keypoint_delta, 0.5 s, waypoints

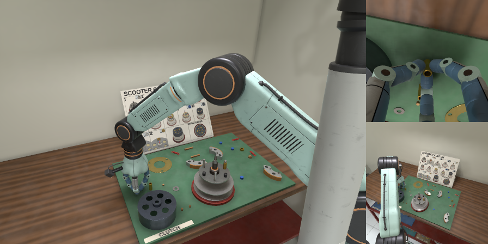R -156 615 634, 0 100 0, -12 0 99, 8, tips 0 -11 147, 11 6 147, -10 5 147. Base. Camera 654, 1 48 88, 100 -1 0

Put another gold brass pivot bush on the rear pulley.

R503479501498501508500501493t500505497i494496497m507496496 B500500500
